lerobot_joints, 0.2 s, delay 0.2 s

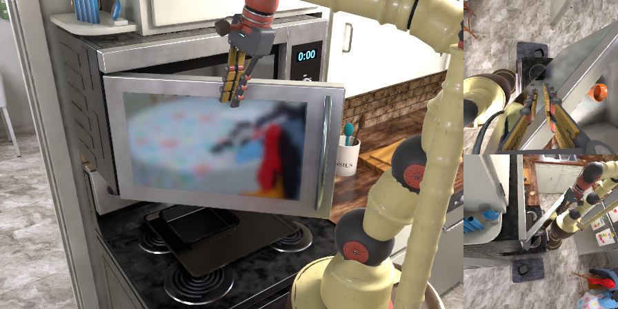R joints 21 -22 -4 107 1 82 110, 346 -112 1569, 28 -9 -95, 71 -64 27, 13. Torso joints 371. Camera 177 809 1902, 16 -87 -46, -98 -18 0
{"j1.pos": 20.8, "j2.pos": -22.4, "j3.pos": -4.3, "j4.pos": 107.5, "j5.pos": 1.1, "j6.pos": 81.9, "j7.pos": 110.3, "grip.pos": 10, "t1.pos": 370.6}

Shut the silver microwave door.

{"j1.pos": 32.2, "j2.pos": -20.3, "j3.pos": -3.2, "j4.pos": 106.0, "j5.pos": 0.0, "j6.pos": 76.3, "j7.pos": 100.1, "grip.pos": 10, "t1.pos": 370.6}
